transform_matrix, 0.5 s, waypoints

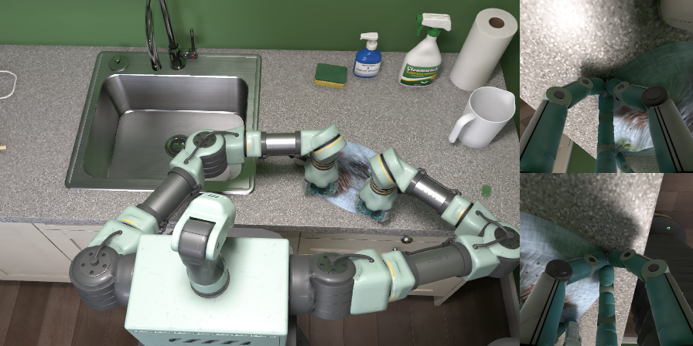R 342 -368 926, 0 0 -100, -88 47 0, 4, tips 0 -9 147, 9 6 147, -9 6 147. L 406 -226 925, 0 0 -100, 100 2 0, 4, tips 0 9 147, 9 -5 147, -10 -6 147. Camera -235 -117 2169, 48 4 -88, 4 -100 -2
right matrix: -0.467 -0.884 0.003 0.342 -0.884 0.467 -0.005 -0.368 0.003 -0.005 -1.000 0.926; gripper: 0.004; thumb: 0.000 -0.009 0.147; index: 0.009 0.006 0.147; middle: -0.009 0.006 0.147
left matrix: -0.022 1.000 0.001 0.406 1.000 0.022 0.001 -0.226 0.001 0.001 -1.000 0.925; gripper: 0.004; thumb: 0.000 0.009 0.147; index: 0.009 -0.005 0.147; middle: -0.010 -0.006 0.147

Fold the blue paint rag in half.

right matrix: -0.466 -0.885 0.000 0.342 -0.885 0.466 -0.004 -0.368 0.004 -0.002 -1.000 0.923; gripper: 0.015; thumb: 0.000 0.012 0.136; index: -0.015 -0.008 0.132; middle: 0.014 -0.008 0.131
left matrix: -0.022 1.000 -0.001 0.406 1.000 0.022 0.002 -0.226 0.002 -0.001 -1.000 0.923; gripper: 0.000; thumb: 0.000 -0.007 0.140; index: -0.011 0.006 0.136; middle: 0.010 0.005 0.136
